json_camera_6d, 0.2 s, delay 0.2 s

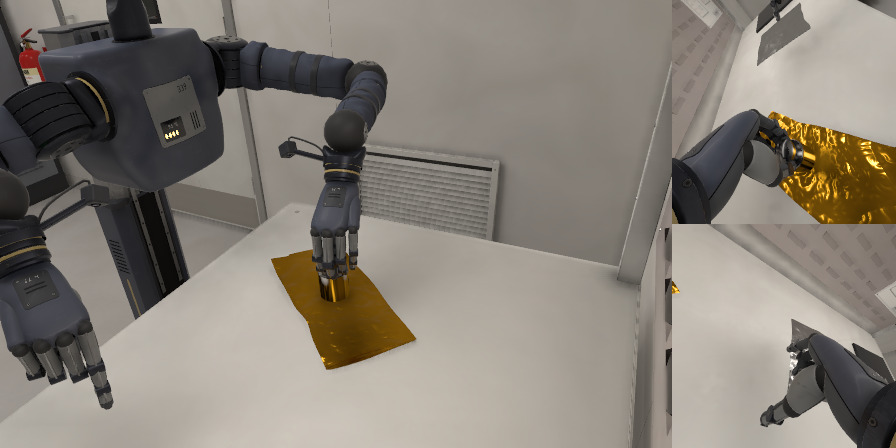R -290 172 570, 8 87 49, 64 33 -69, 72, tips 15 -12 123, 15 106 124, 6 44 74, -10 40 66, -21 39 60. L -8 65 823, 8 87 49, 25 -50 83, 29, tips 13 -25 124, 22 -65 125, 3 -72 126, -12 -62 122, -27 -64 110. Camera 1381, -8 -87 -49
{"right": {"position": [-0.290, 0.172, 0.570], "rotation": [0.761, -0.369, 0.533, 0.644, 0.334, -0.688], "gripper": 0.072, "thumb": [0.015, -0.012, 0.123], "index": [0.015, 0.106, 0.124], "middle": [0.006, 0.044, 0.074], "ring": [-0.010, 0.040, 0.066], "little": [-0.021, 0.039, 0.060]}, "left": {"position": [-0.008, 0.065, 0.823], "rotation": [-0.964, -0.057, 0.261, 0.254, -0.498, 0.829], "gripper": 0.029, "thumb": [0.013, -0.025, 0.124], "index": [0.022, -0.065, 0.125], "middle": [0.003, -0.072, 0.126], "ring": [-0.012, -0.062, 0.122], "little": [-0.027, -0.064, 0.110]}}

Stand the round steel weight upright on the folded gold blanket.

{"right": {"position": [-0.290, 0.172, 0.570], "rotation": [0.761, -0.369, 0.533, 0.644, 0.334, -0.688], "gripper": 0.072, "thumb": [0.015, -0.012, 0.123], "index": [0.015, 0.106, 0.124], "middle": [0.006, 0.044, 0.075], "ring": [-0.010, 0.040, 0.066], "little": [-0.021, 0.039, 0.060]}, "left": {"position": [-0.008, 0.069, 0.825], "rotation": [-0.964, -0.063, 0.257, 0.254, -0.500, 0.828], "gripper": 0.030, "thumb": [0.013, -0.023, 0.124], "index": [0.022, -0.067, 0.125], "middle": [0.003, -0.074, 0.126], "ring": [-0.012, -0.064, 0.122], "little": [-0.027, -0.066, 0.110]}}
